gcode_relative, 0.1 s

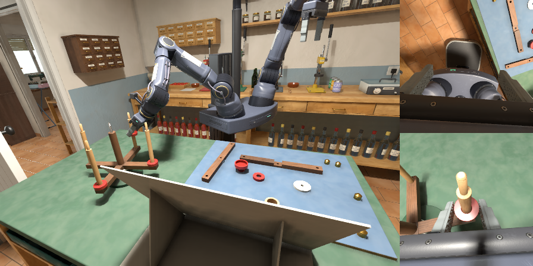R -33 -679 143, -57 -42 -71, -59 81 0, 40. L 377 -9 469, 0 0 -100, 0 -100 0, 110. Base. Camera 766 -880 459, -74 53 -42, 61 79 -7

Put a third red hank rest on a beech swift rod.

T1 G91 G1 X0.4 Y0.1 Z-13.6 A0.0 B0.0 C0.0 S31.0
